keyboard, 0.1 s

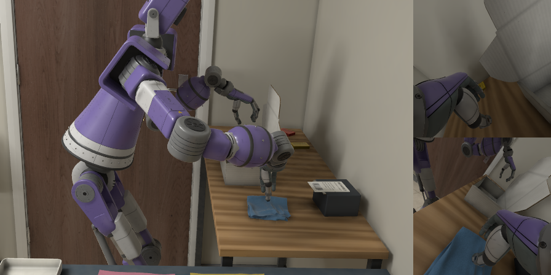R 229 702 1492, 7 100 0, -4 0 100, 44, tips 15 17 125, 21 76 126, 4 76 125, -12 76 121. L 195 620 1989, 21 98 2, -97 21 -12, 42, tips 15 -19 125, 21 -75 126, 4 -75 125, -13 -76 121. Base. Camera 748, 2 33 94, 100 -6 0

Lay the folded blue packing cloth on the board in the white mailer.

R> d1 f5 w1 L> x1
